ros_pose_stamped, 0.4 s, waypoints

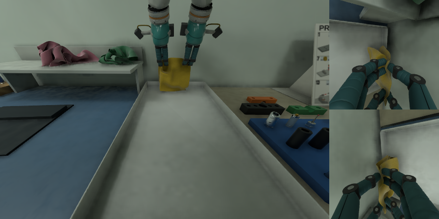R 683 -91 989, 51 5 -86, -86 3 -50, 0, tips 0 -15 145, 12 2 146, -12 1 147. L 685 4 987, 50 -8 -86, 86 -3 51, 0, tips 0 15 145, 12 -3 146, -12 -1 147. Base. Head 0 31. Camera 198 0 1056, 85 0 -52, 0 -100 0
right_pose: {position: {x: 0.6831, y: -0.0907, z: 0.9892}, orientation: {x: -0.678, y: 0.686, z: -0.166, w: 0.204}}
right_gripper: {position: 0.0000}
right_thumb: {thumb_x: 0.0000, thumb_y: -0.0155, thumb_z: 0.1452}
right_index: {index_x: 0.0115, index_y: 0.0021, index_z: 0.1459}
right_middle: {middle_x: -0.0115, middle_y: 0.0008, middle_z: 0.1467}
left_pose: {position: {x: 0.6848, y: 0.0036, z: 0.9866}, orientation: {x: 0.699, y: 0.665, z: 0.161, w: 0.208}}
left_gripper: {position: 0.0001}
left_thumb: {thumb_x: 0.0000, thumb_y: 0.0153, thumb_z: 0.1451}
left_index: {index_x: 0.0115, index_y: -0.0026, index_z: 0.1463}
left_middle: {middle_x: -0.0115, middle_y: -0.0011, middle_z: 0.1467}
base: {forward: 0.0000, left: 0.0000, turn_left: 0.000}
head: {pan: 0.000, tilt: 0.549}

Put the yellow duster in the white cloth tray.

right_pose: {position: {x: 0.6822, y: -0.0911, z: 0.9712}, orientation: {x: -0.677, y: 0.685, z: -0.169, w: 0.207}}
right_thumb: {thumb_x: 0.0000, thumb_y: -0.0016, thumb_z: 0.1392}
right_index: {index_x: 0.0115, index_y: -0.0074, index_z: 0.1413}
right_middle: {middle_x: -0.0115, middle_y: -0.0109, middle_z: 0.1409}
left_pose: {position: {x: 0.6822, y: 0.0037, z: 0.9687}, orientation: {x: 0.698, y: 0.664, z: 0.164, w: 0.211}}
left_gripper: {position: 0.0000}
left_thumb: {thumb_x: 0.0000, thumb_y: 0.0015, thumb_z: 0.1391}
left_index: {index_x: 0.0115, index_y: 0.0077, index_z: 0.1413}
left_middle: {middle_x: -0.0115, middle_y: 0.0111, middle_z: 0.1410}
base: {forward: 0.0000, left: -0.0001, turn_left: 0.000}
head: {pan: 0.000, tilt: 0.546}
